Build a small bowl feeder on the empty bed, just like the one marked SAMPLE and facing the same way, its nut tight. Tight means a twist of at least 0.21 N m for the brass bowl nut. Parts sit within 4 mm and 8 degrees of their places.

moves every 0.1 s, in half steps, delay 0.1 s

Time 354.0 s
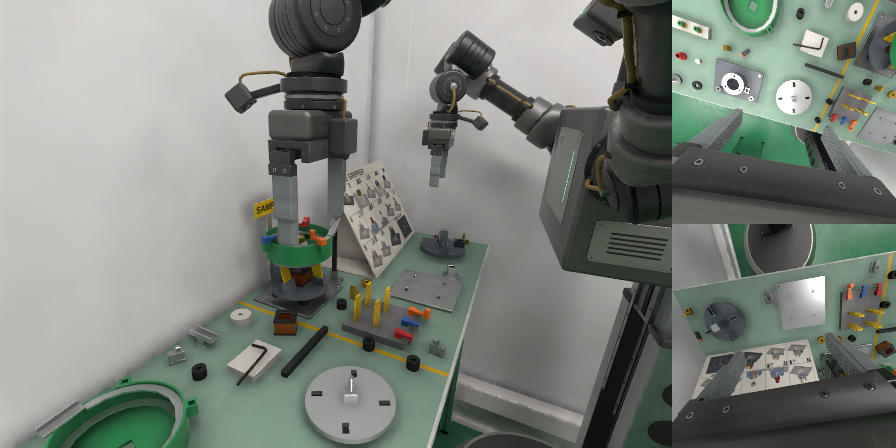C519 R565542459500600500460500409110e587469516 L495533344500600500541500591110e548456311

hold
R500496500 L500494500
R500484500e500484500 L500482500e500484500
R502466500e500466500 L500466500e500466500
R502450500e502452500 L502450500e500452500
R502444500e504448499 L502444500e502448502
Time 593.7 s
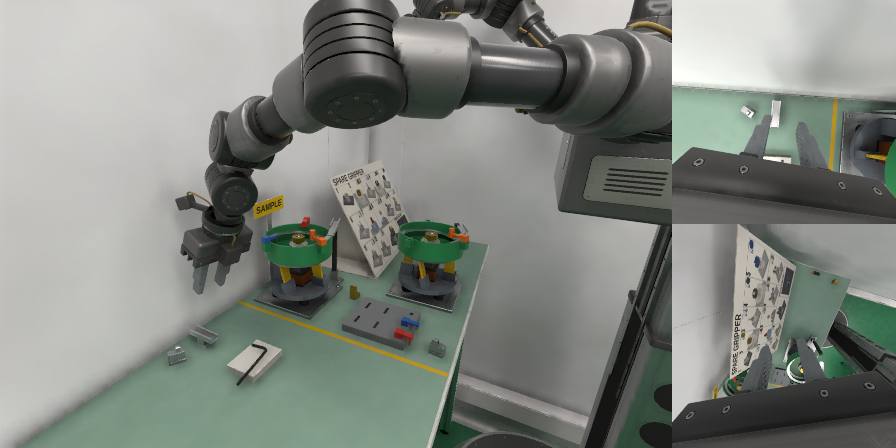C519 R554502514500600500600500499036e617428522 L439589391466592519555503584035e505493342

L482578498508488501500e499554520
L486552500506492501500
L490532501
L496518503502498500500
hold
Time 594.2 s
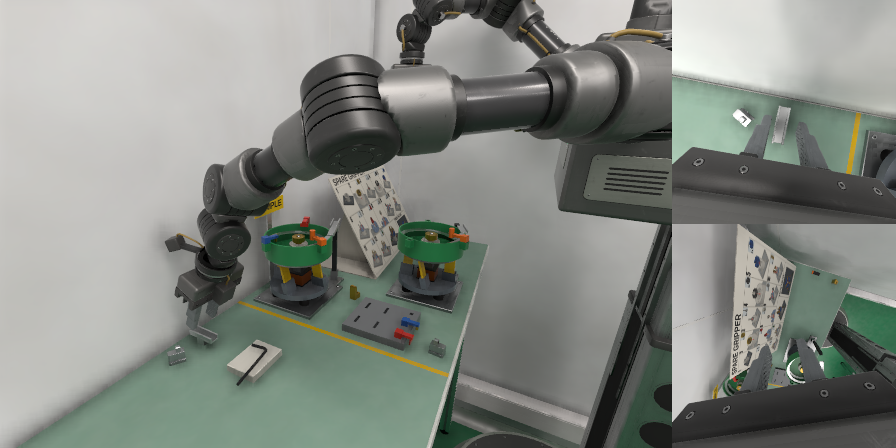C519 R554502514500600500600500499036e617428522 L436599391465592520550500587035e504503346

hold
hold
hold
L498516500500498502500
L498532498
L501542496
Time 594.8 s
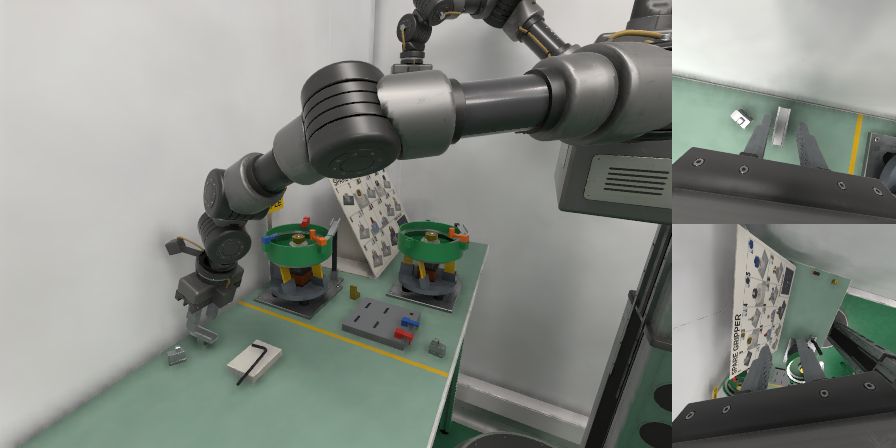C519 R554502514500600500600500499036e617428522 L436602391464591520549500587035e504505347

L499536496
L500526498
L502514500
L504506501
hold
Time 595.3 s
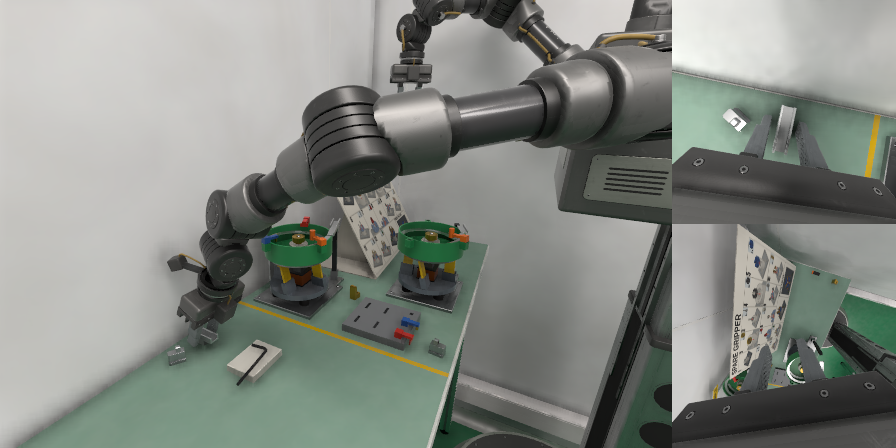C519 R554502514500600500600500499036e617428522 L436608390464591520549500587035e505509348

hold
hold
L500500500500500500465
hold
hold
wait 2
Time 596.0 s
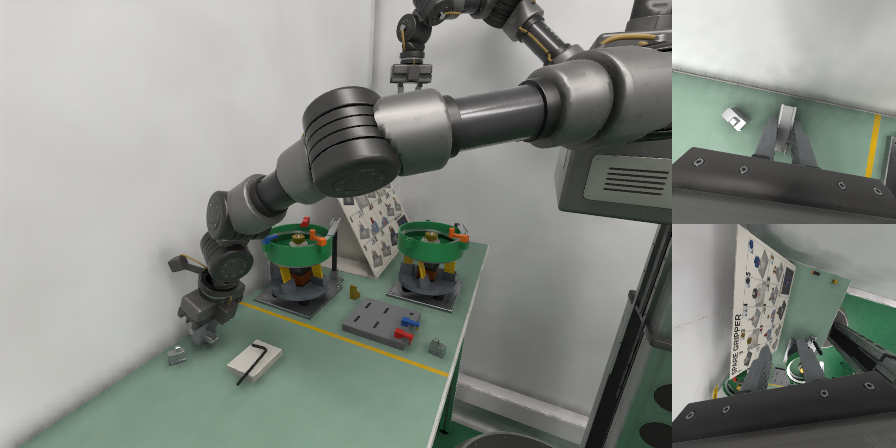C519 R554502514500600500600500499036e617428522 L436608390464591520549500587018e505510348

hold
L502484500
L502458500
L509426505500502500500e495442475
L523402511500504500500
L534388515498508498500
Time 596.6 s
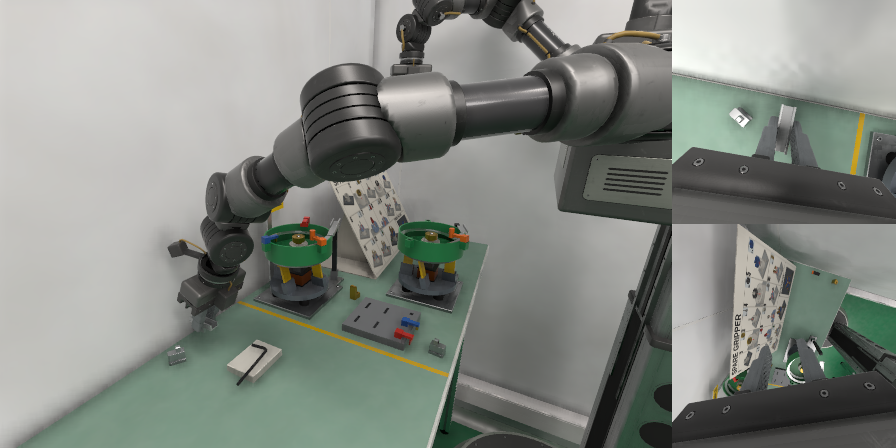C519 R554502514500600500600500499036e617428522 L438596391464591520550500587018e505500344

L540378515498508498500
L544378518498510498500e508422469
L546378520498510498500e512420473
L551384523496512497500e513426481
L557388528496514497500e514434484
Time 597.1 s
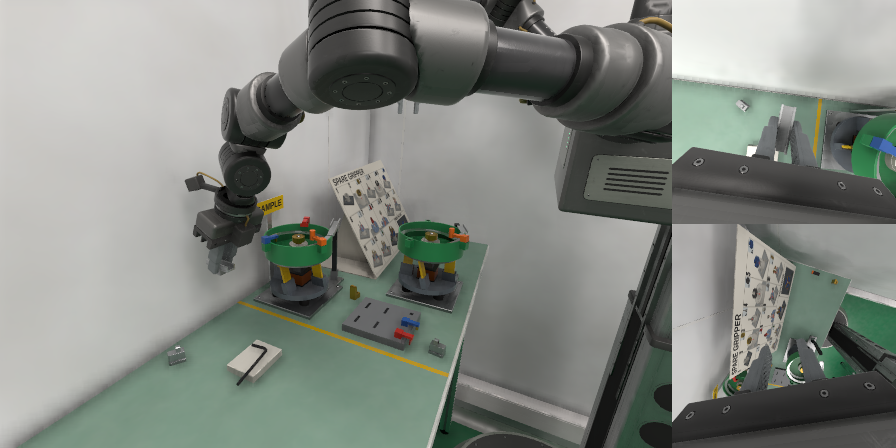C519 R554502514500600500600500499036e617428522 L450564397467592522558501581018e507481335

L572404534497518496500e513442490
L589428542497520496500e510454497
L606456550497524496500e508466501
L614480555497526496500e503476508
L618496556499528496500e500484518
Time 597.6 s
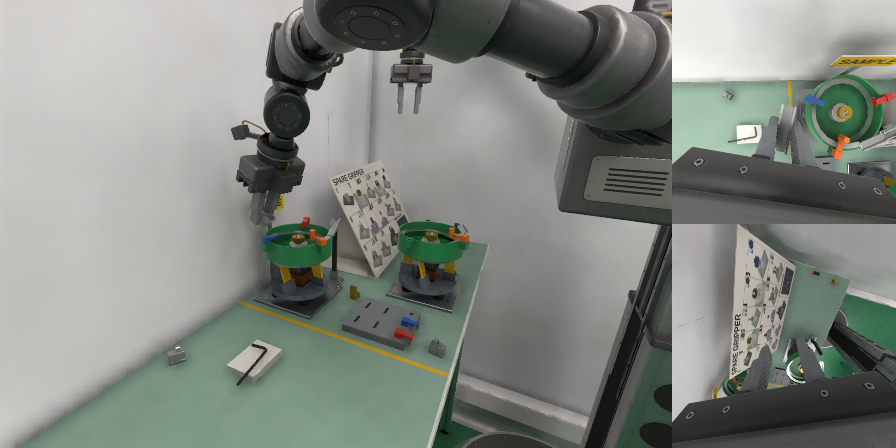C519 R554502514500600500600500499036e617428522 L471550407473593525571502571018e510471334

L621498558499528496500e497486524
L623498561499530496500e495484536
L619498560499530496500e494486546
L619502562498530498500e493484554
L619504560500528498500e494488562
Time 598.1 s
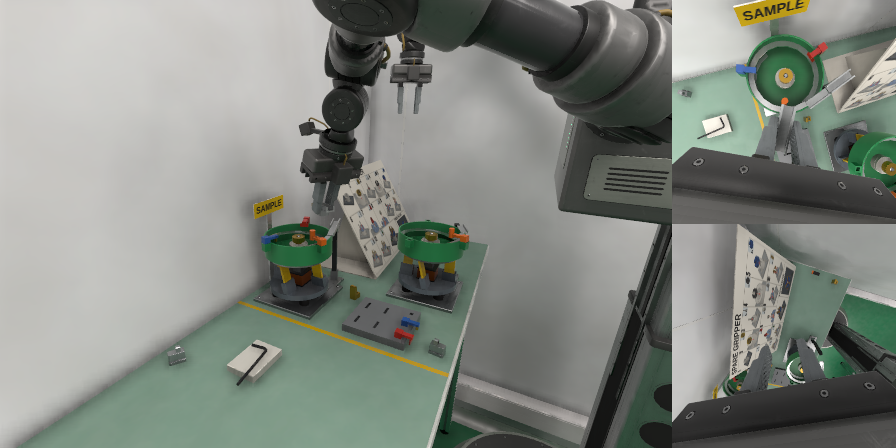C519 R554502514500600500600500499036e617428522 L502550423482594529587501549018e508467343

L619502558500528498500e496484572
L622504556501528496500e498486578
L622504556500530498500e502484589
L619502558502530498500e506486594
L617500558502528498500e513486601
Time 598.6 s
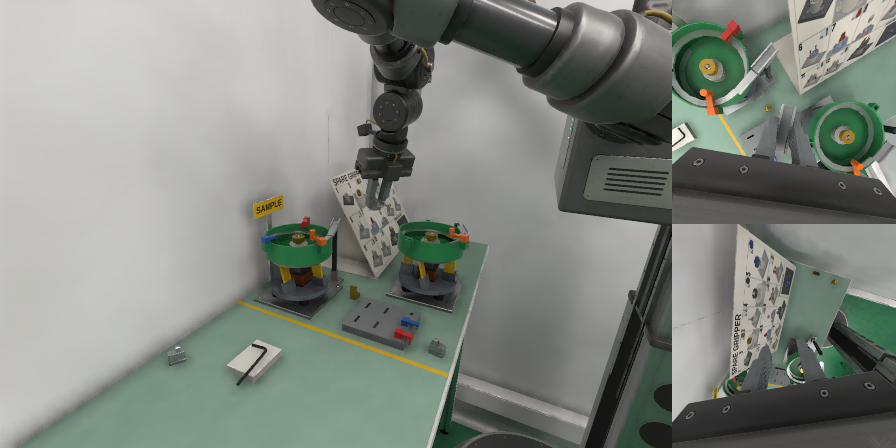C519 R554502514500600500600500499036e617428522 L529551436490594533596500529018e508463364

L619498558502528498500e518486605
L618502556504528499500e526490608
L617502558504530501500
L616514556504528501500
L616530556504526501500
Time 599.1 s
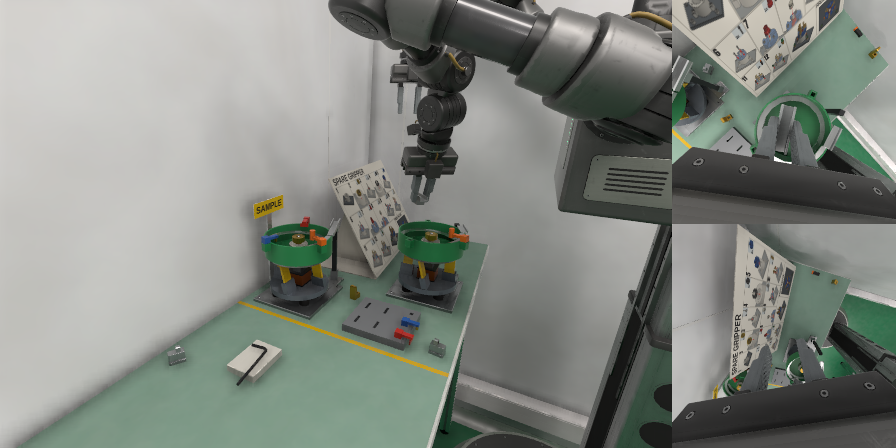C519 R554502514500600500600500499036e617428522 L560553452499593537600500503018e515460392

L606546550506524499500
L593554545506522499500
L574550534504518501500
L555540523502512500500
L538526515502508500500
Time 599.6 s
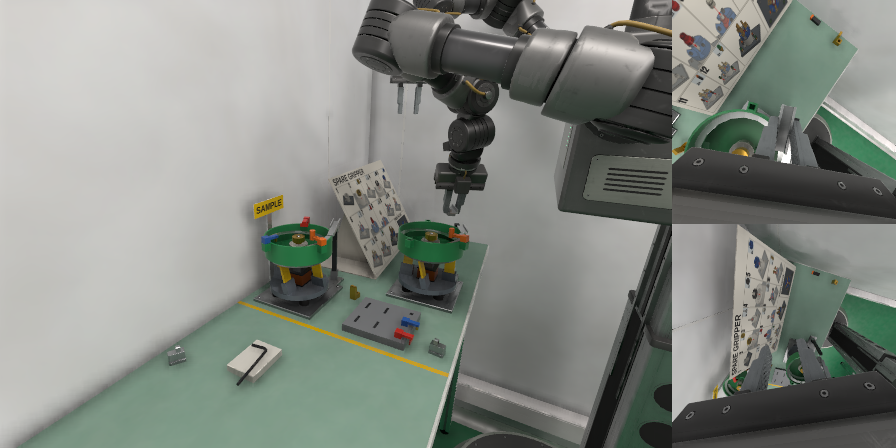C519 R554502514500600500600500499036e617428522 L579563461505592540599500488018e524472416

L523516507502506500500e515510522
L512510504e507504511
hold
hold
hold
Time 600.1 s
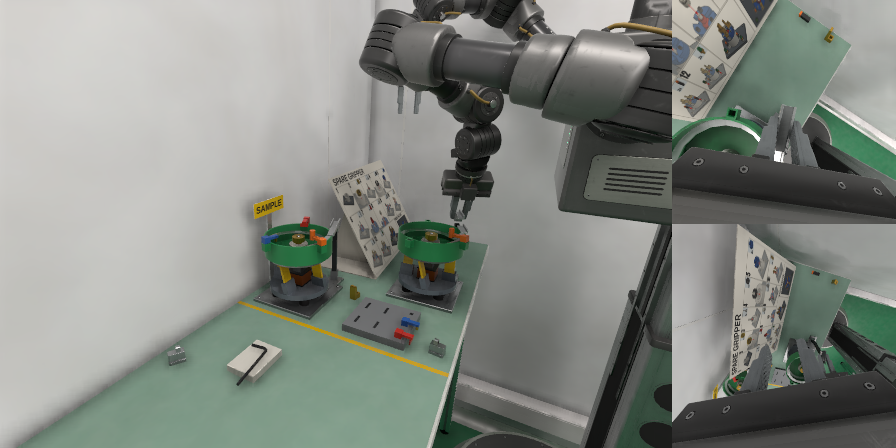C519 R554502514500600500600500499036e617428522 L582566462506591540599500486018e526474419

L500508500
L502516500498500500500
L502520500
L500518500
hold
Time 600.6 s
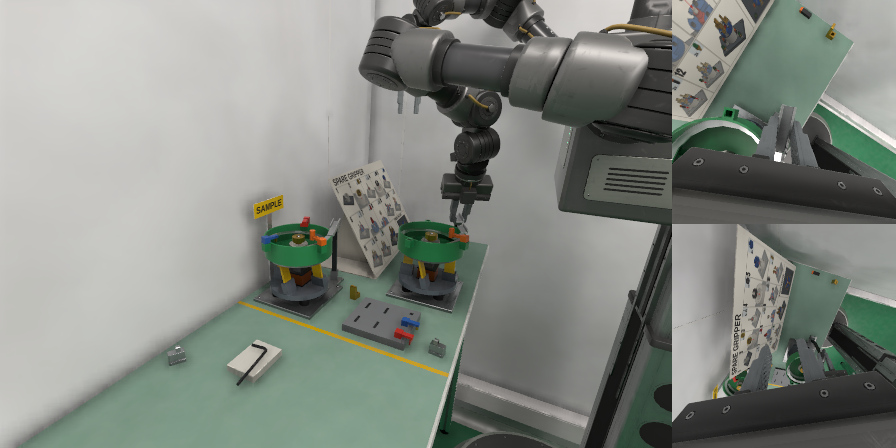C519 R554502514500600500600500499036e617428522 L582570463506592539599500486018e526477419

L498504500
hold
hold
hold
L500504498
L500510498
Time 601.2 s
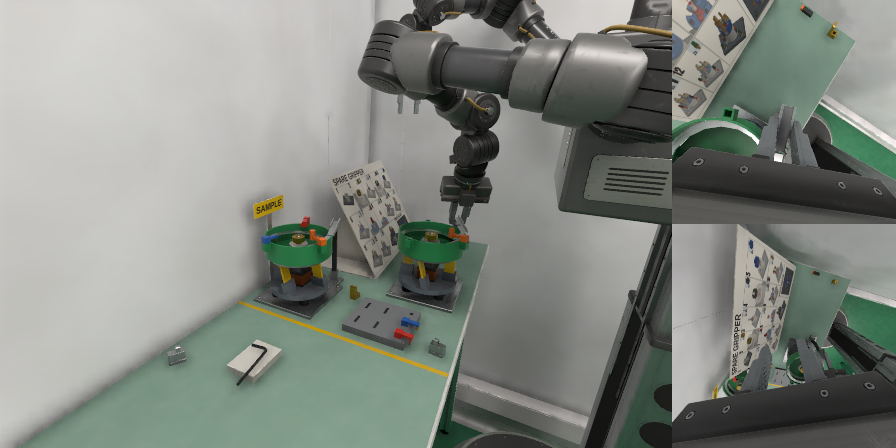C519 R554502514500600500600500499036e617428522 L582570463506592539599500486018e525478419

hold
L500504500
hold
hold
L500502500500500500514
L500502500500500500512
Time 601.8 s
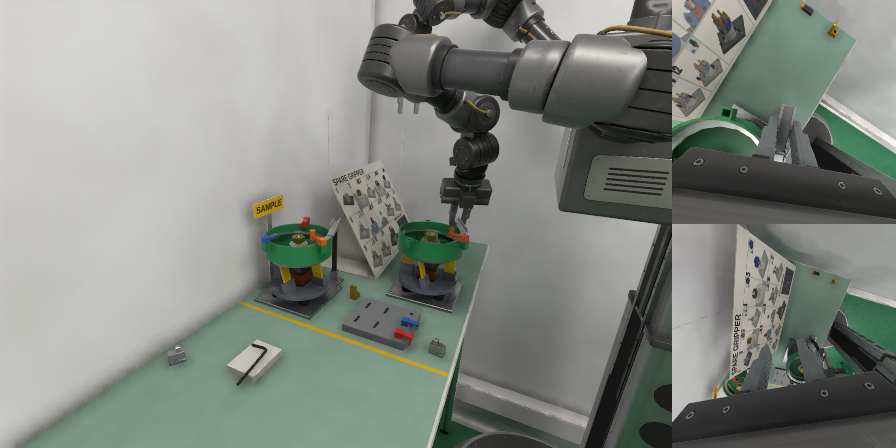C519 R554502514500600500600500499036e617428522 L582571462506592540599500486018e525479419

hold
hold
hold
hold
L500486500
L500460498
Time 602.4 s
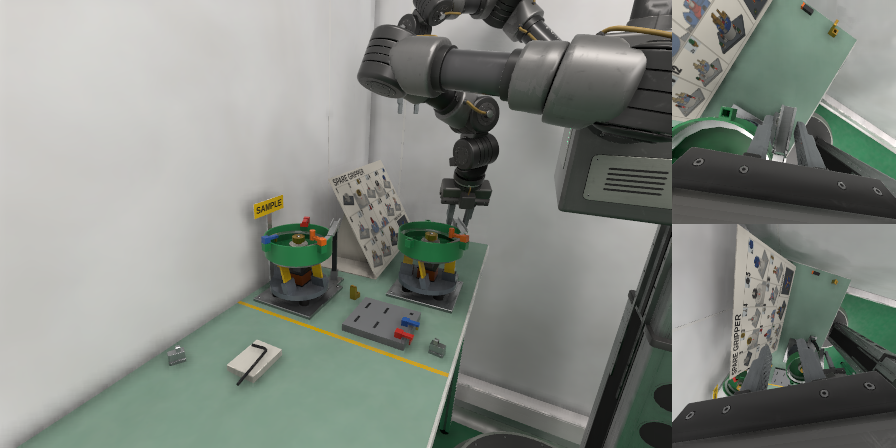C519 R554502514500600500600500499036e617428522 L582570462506592540599500486030e525479419

L481440487499510506500
L448434469496530514500
L416446449491548521500
L398464432489560525500e441462383
L396484420489566525500e447476380
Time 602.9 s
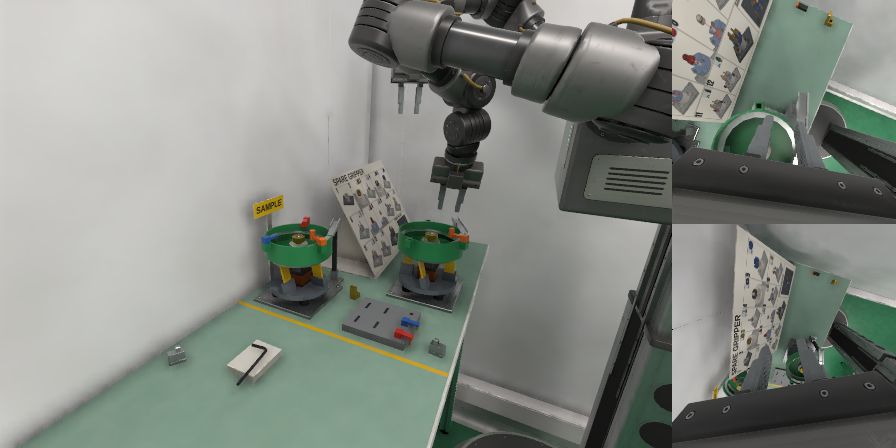C519 R554502514500600500600500499036e617428522 L565557452504594533588512454030e517466402

L401496412489570525500
L409502407487574524500
L416500402487578524500
L425500397485578522500
L430498388485580522500
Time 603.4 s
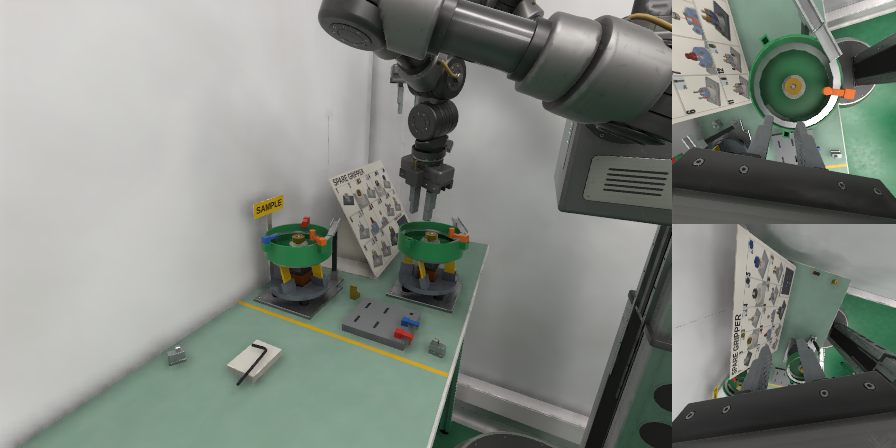C519 R554502514500600500600500499036e617428522 L545557427502598519539517409030e508465372

L437500381483584520500e494492394
L446500378483584518500e500494393
L457522383482580514500e498514409
L472554404485568510500e490544438
L483590427487552506500e484572472
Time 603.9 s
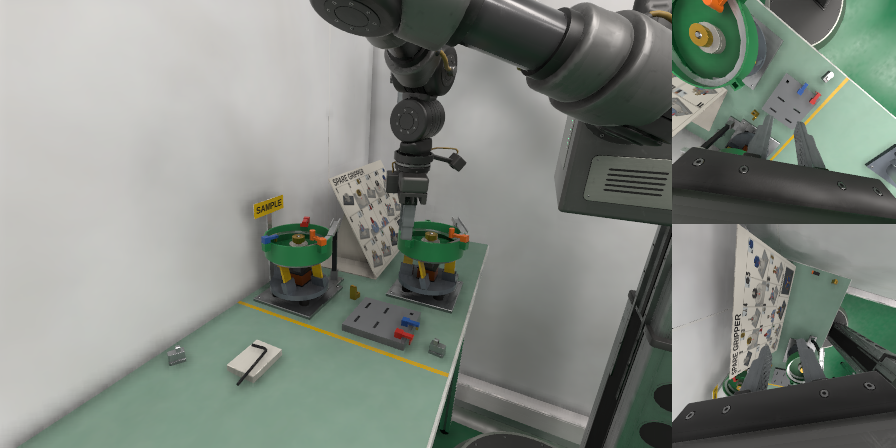C519 R554502513500600500600500499036e617428522 L534564400499600506475506403030e507468349

L491612446491538505500e481592489
L493618461494528503500e485602494
L496614467496520503500e490596497
L497598473498514502500
L498570482498510502500
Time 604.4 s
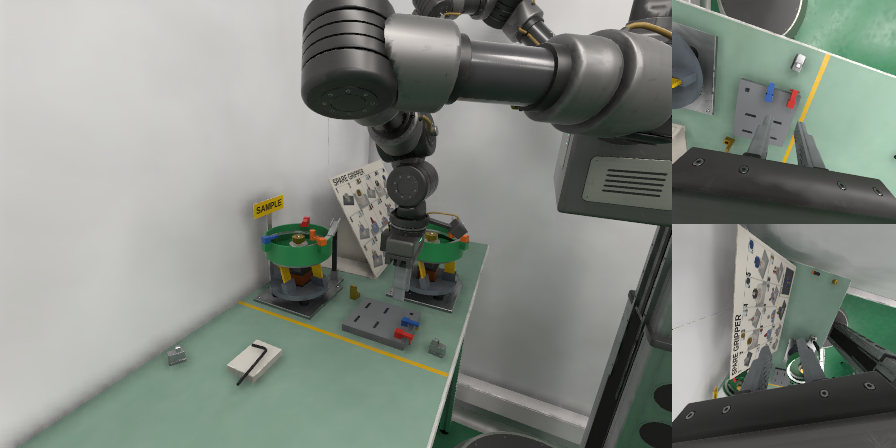C519 R554503514500600500600500499036e617428522 L533589391498600502457501410030e504491346

L497546490500508502500
L499528496500506502500
L498516498
L500508500
hold
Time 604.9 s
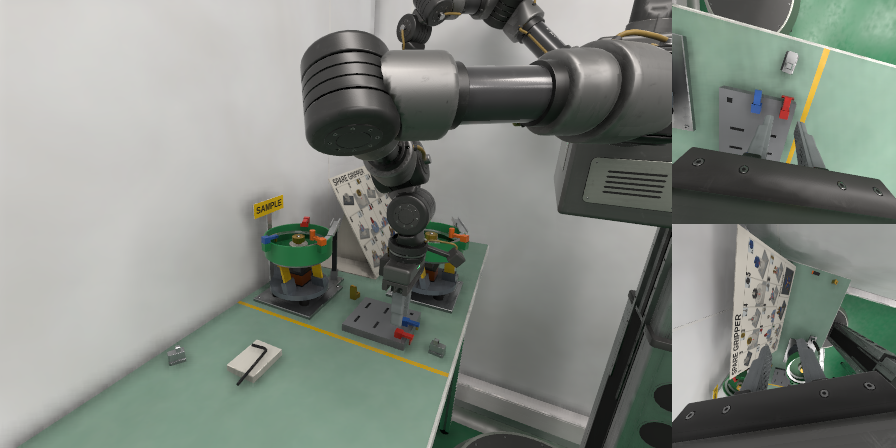C519 R554502514500600500600500499036e617428522 L533596390498600501453500412030e504497345

hold
hold
L502516500
L504534501
L504542501
L502536500
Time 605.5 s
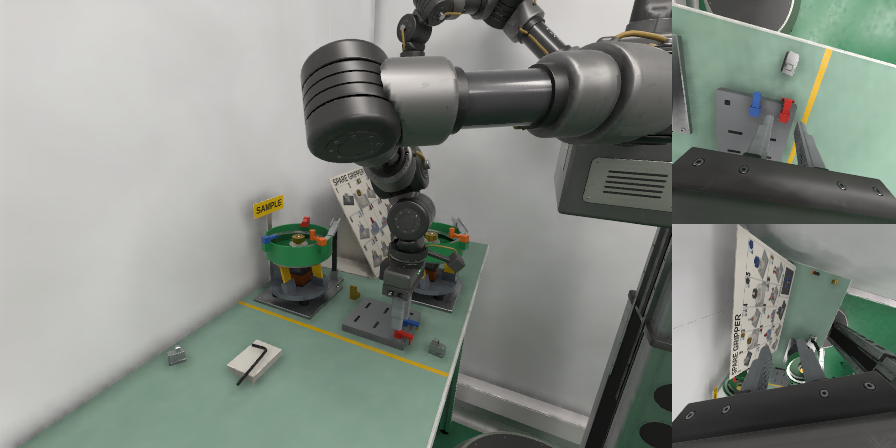C519 R554502514500600500600500499036e617428522 L533601390498600501453500412030e504502346

L500524498
L500516498502500500500
hold
hold
hold
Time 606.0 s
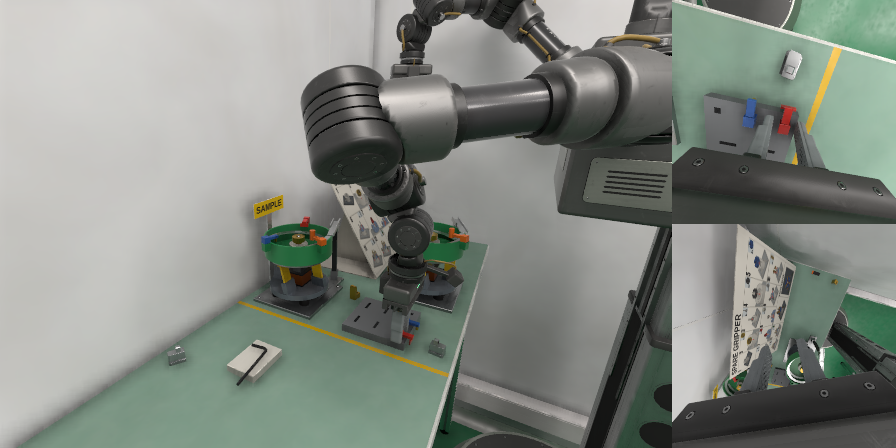C519 R554502514500600500600500499036e617428522 L533605390498600502453501412030e505505345

L500500500500500500470
hold
hold
hold
hold
hold
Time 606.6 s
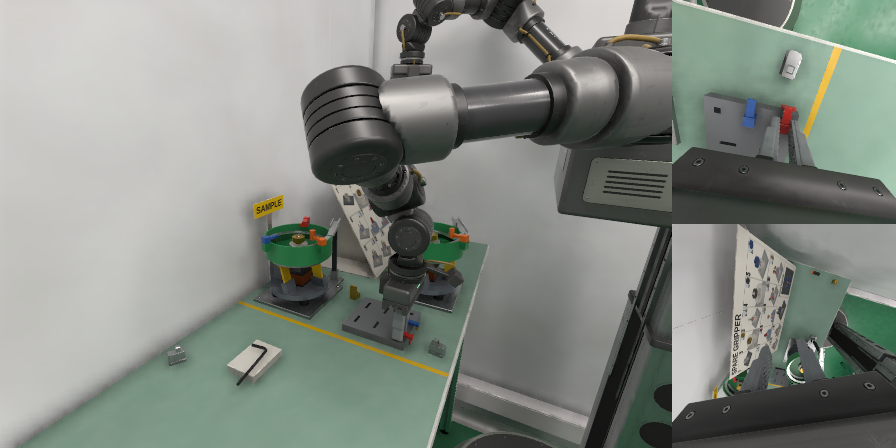C519 R554502514500600500600500499036e617428522 L533605390498600502453501412013e505505345

L500496500
L500480500
L502462502
L501440506500502500500
L501424510500506500500
L500400516498508500500e498414516
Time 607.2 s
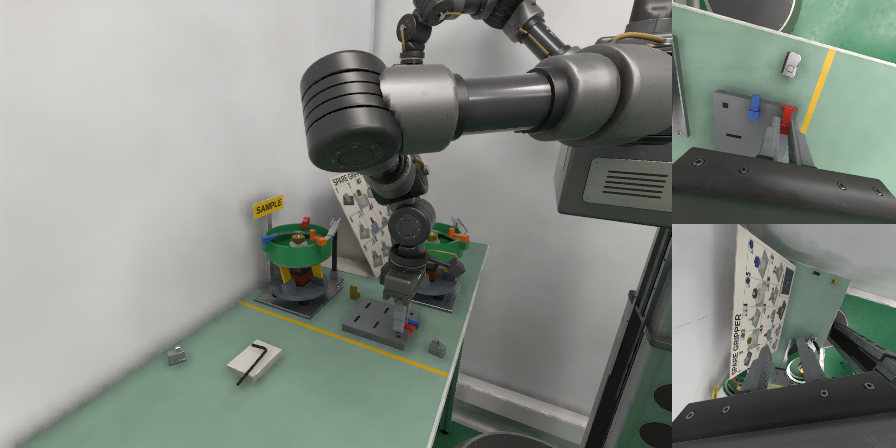C519 R554502514500600500600500499036e617428522 L533597390498600502452501412013e504497345

L501382522498510500500e502396518
L501370526498512500500e510384517
L500370530498516500500e517386510
L499374540498520500500e522390517
L498386558498528500500e522404531
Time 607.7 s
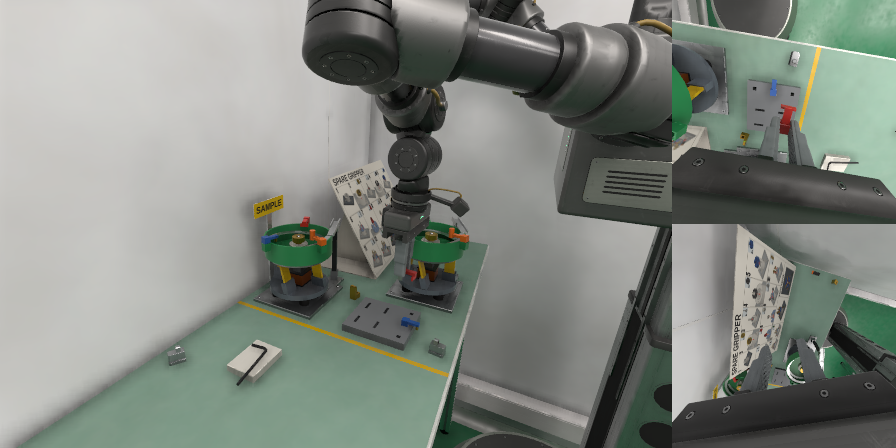C519 R554502514500600500600500499036e617428521 L533567396497600502443500418013e507470348

L504428589498540498500e518436577
L514470621498554498500
L524498638498560500500
L534504640498560500500
L545504631500556500500
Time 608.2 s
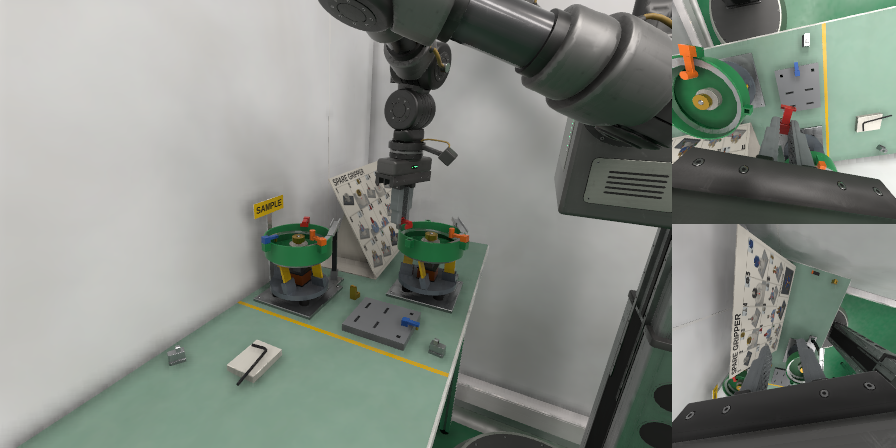C519 R554502514500600500600500499036e617428521 L536555425499600500413499451013e510462376

L557502620500554500500e538498628
L570500614500554500500e550496628
L576502609500554500500e557498620
L579514601500550498500e558508611
L575524589500542498500
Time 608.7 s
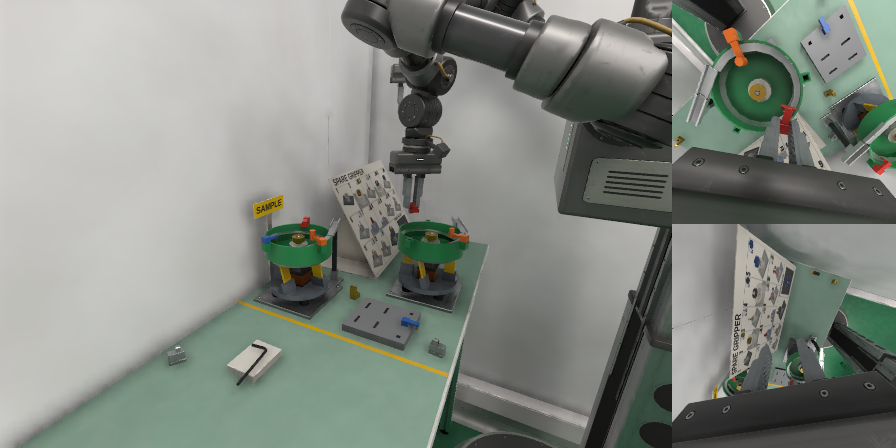C519 R554502513500600500600500499036e617428521 L551556451499600500400499491013e522462407

L560530566500532498500
L546530548502524500500
L531522528502516500500
L520514517502510500500
L509506507
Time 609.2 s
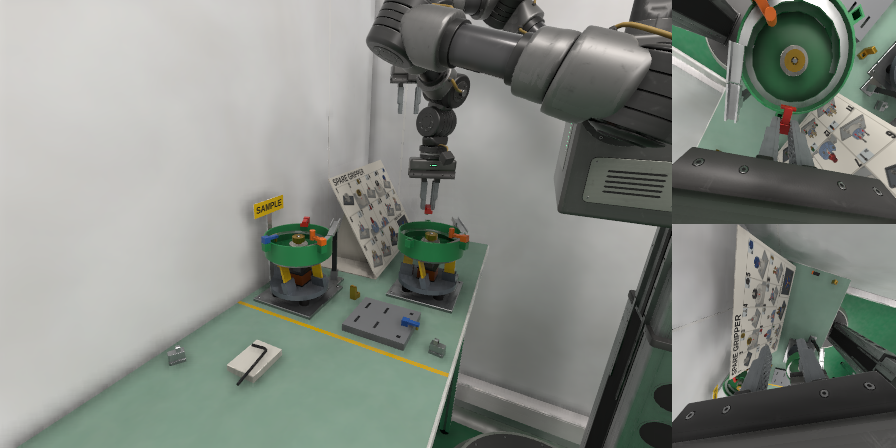C519 R554502514500600500600500499036e617428522 L563562465500600500401500514013e530467421

hold
hold
hold
L498506498
L499514496
L499520496
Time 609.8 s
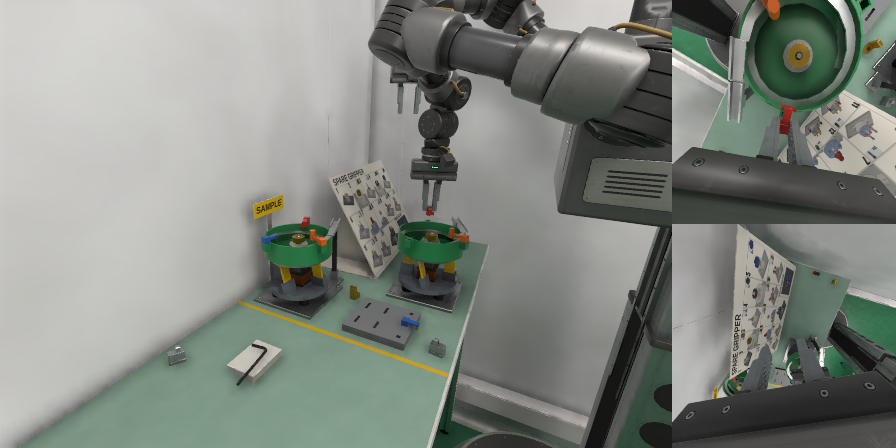C519 R554502514500600500600500499036e617428522 L563563465500600500401500515013e530468421

L498520498
L498516498
L500514500
hold
hold
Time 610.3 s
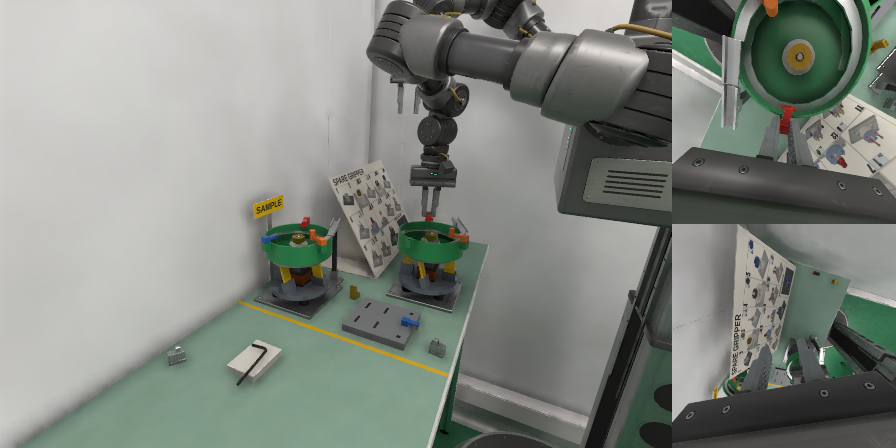C519 R554502514500600500600500499036e617428522 L563567465500600500401500515013e530471422

hold
hold
L500506498
L500510498
hold
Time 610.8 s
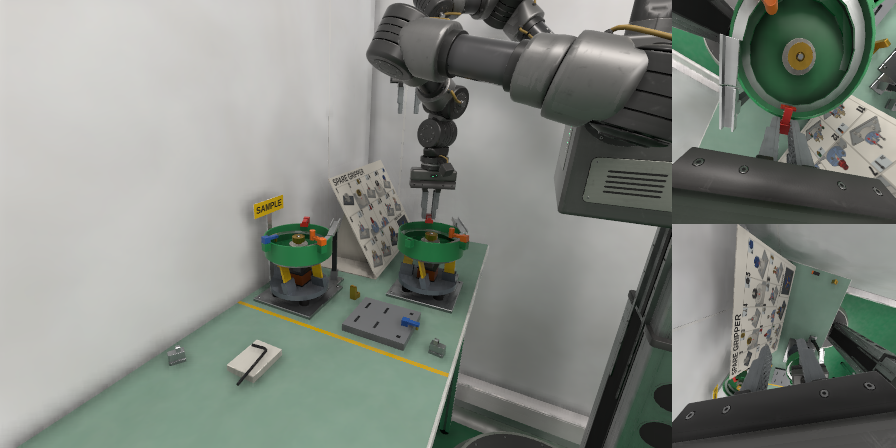C519 R554502514500600500600500499036e617428522 L563569465500600500401500515013e529472422

L498504500
hold
hold
hold
L500502500500500500517
hold
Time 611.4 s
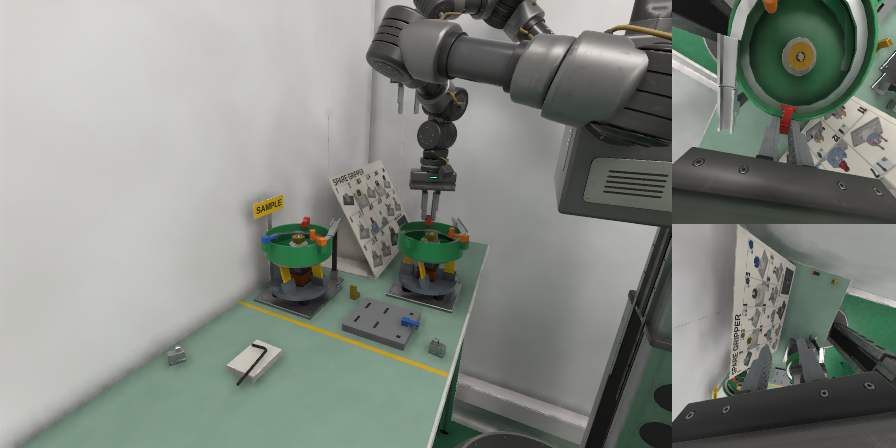C519 R554502514500600500600500499036e617428522 L563569465500600500401500515013e529472422

hold
hold
hold
hold
L500484498500498500500
L499460494500496500500
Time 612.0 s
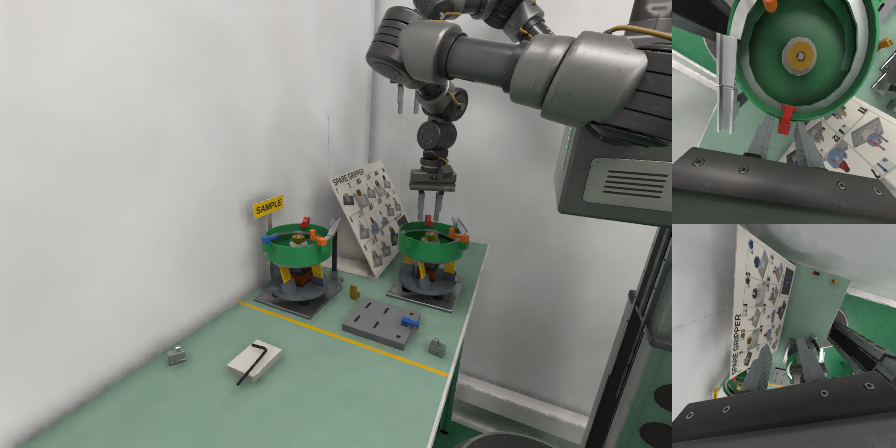C519 R554502514500600500600500499036e617428522 L563567465500600500401500514030e529472422

L489440474500486500500
L477434443500470500500
L467448413500454500500
L460472394500442500500e448474408
L455492385498438500500
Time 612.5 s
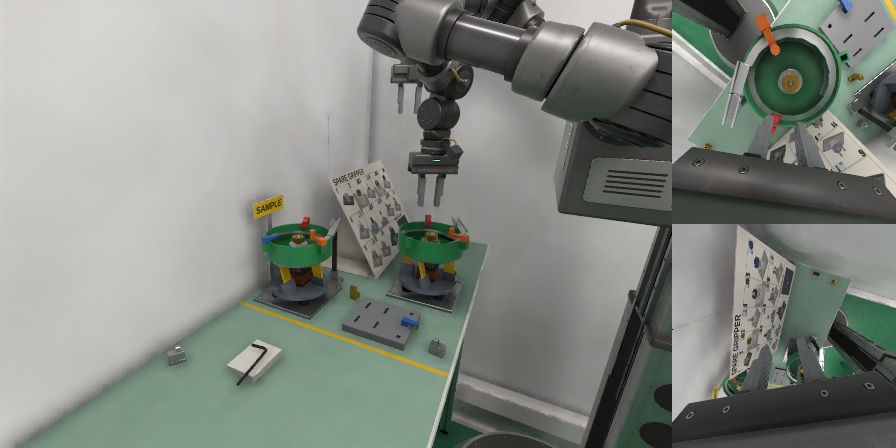C519 R554502514500600500600500499036e617428522 L557556447500600501402500481030e522462407

L453500385498438500500
L453500385498436500500
L455500385500436500500
L453502385500436500500e466500378
L451508385500438500500e472504373
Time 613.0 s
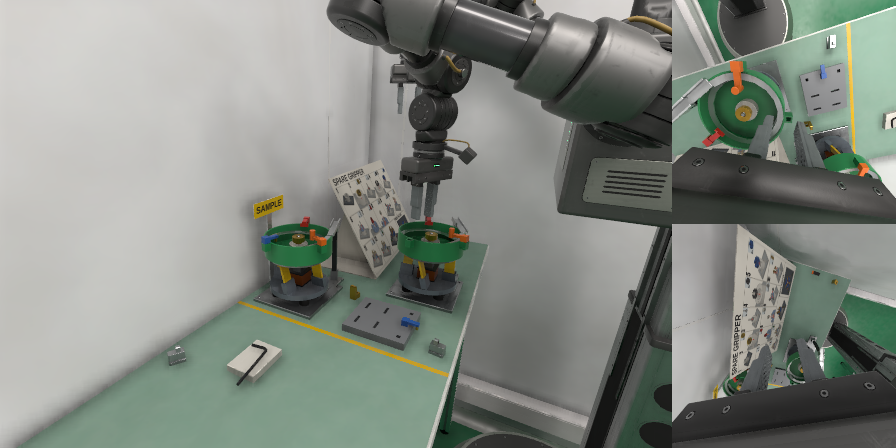C519 R554502514500600500600500499036e617428522 L545556419499600501426500433030e511462379

L457532401498446500500
L469572427498462500500
L482606453498476500500
L486620468500482500500
L489616474500486500500
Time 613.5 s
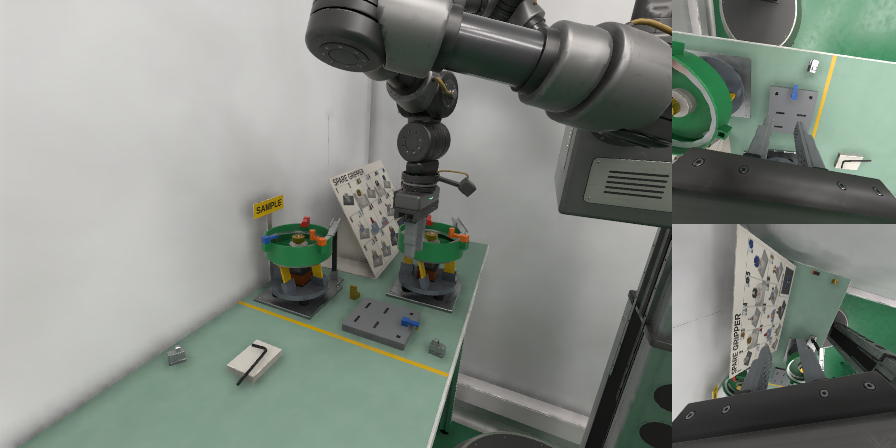C519 R554502514500600500600500499036e617428522 L539577404500600500447500415030e504479363

L493606477500488502500e489590490
L498586482500492502500
L500562488502494502500
L499542494
L499528496500498500500
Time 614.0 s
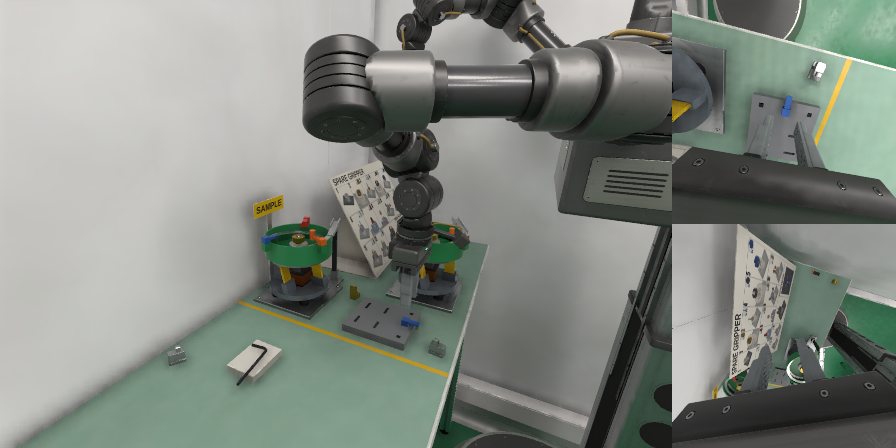C519 R554502513500600500600500499036e617428522 L539594400499600500452500412030e503497360

L498516498
hold
hold
hold
L500518500502498500500
L500534498
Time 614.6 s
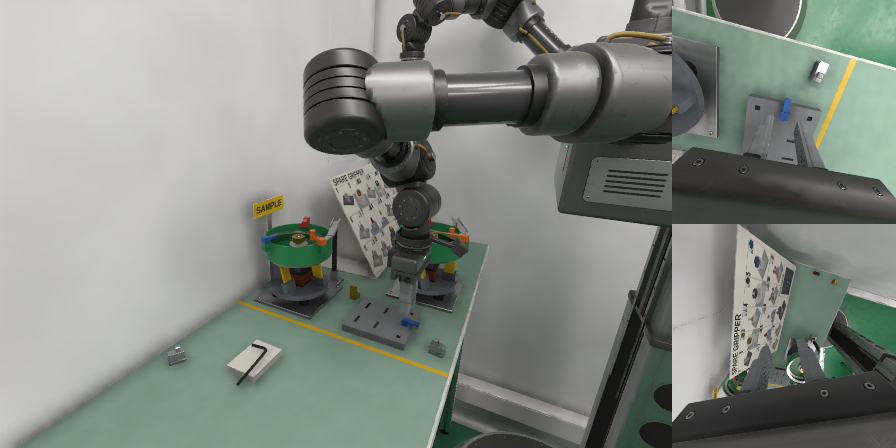C519 R554502514500600500600500499036e617428522 L538597400500600500453500412030e503499359

L501542496502498500500
L498534498
L500526500
L500516500
hold
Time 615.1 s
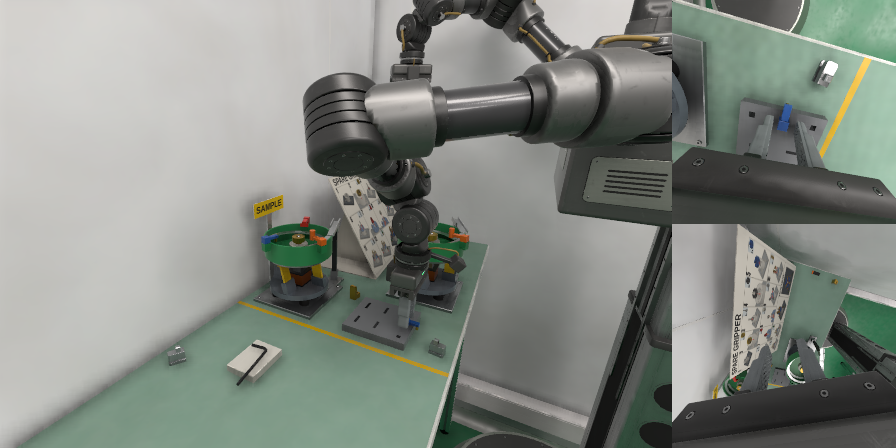C519 R554502513500600500600500499036e617428522 L538604400500600501454501411030e504506358

L500502500
hold
hold
L500500500500500500470
hold
hold
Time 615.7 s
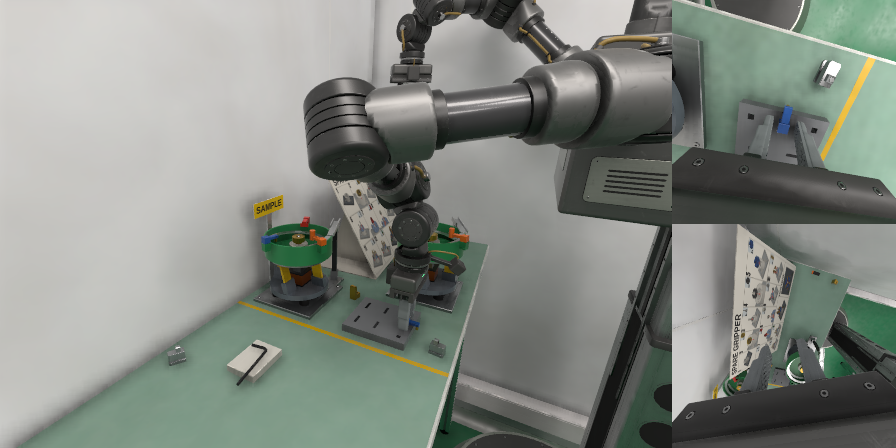C519 R554502514500600500600500499036e617428522 L538605400499600501454501411016e504507358

hold
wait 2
L500490500
L500472500
L500452500
L500436502500498500500e495440505
